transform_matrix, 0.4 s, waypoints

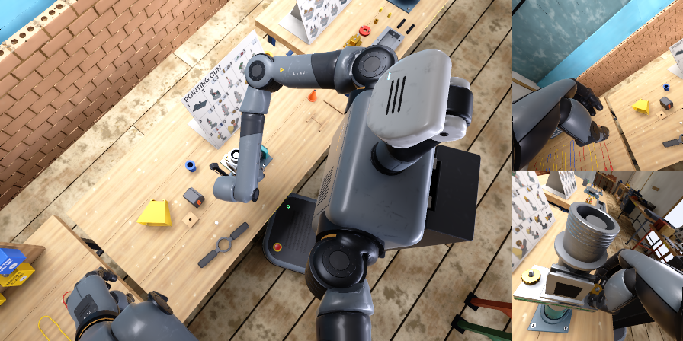R 347 -53 187, 13 -12 -98, -65 -76 0, 19, tips 16 29 124, 25 64 124, 6 64 123, -13 40 63. L 471 368 659, 0 0 -100, -94 34 0, 32, tips 17 -23 124, 26 -71 125, 6 -71 124, -13 -40 66. Base. Camera 229 252 1302, 8 -28 -96, -96 -28 0
right matrix: 0.747 -0.652 0.130 0.347 -0.641 -0.758 -0.117 -0.053 0.175 0.004 -0.985 0.187; gripper: 0.019; thumb: 0.016 0.029 0.124; index: 0.025 0.064 0.124; middle: 0.006 0.064 0.123; ring: -0.013 0.040 0.063
left matrix: -0.341 -0.940 0.001 0.471 -0.940 0.341 -0.001 0.368 0.001 -0.001 -1.000 0.659; gripper: 0.032; thumb: 0.017 -0.023 0.124; index: 0.026 -0.071 0.125; middle: 0.006 -0.071 0.124; ring: -0.013 -0.040 0.066
base: 0.000 0.000 0.000

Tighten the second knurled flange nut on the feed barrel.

right matrix: 0.973 0.156 0.172 0.346 0.155 -0.988 0.022 -0.053 0.173 0.005 -0.985 0.186; thumb: 0.018 0.031 0.123; index: 0.025 0.066 0.124; middle: 0.006 0.066 0.124; ring: -0.013 0.040 0.067
left matrix: -0.341 -0.940 0.001 0.471 -0.940 0.341 -0.002 0.368 0.001 -0.002 -1.000 0.659; gripper: 0.031; index: 0.026 -0.072 0.125
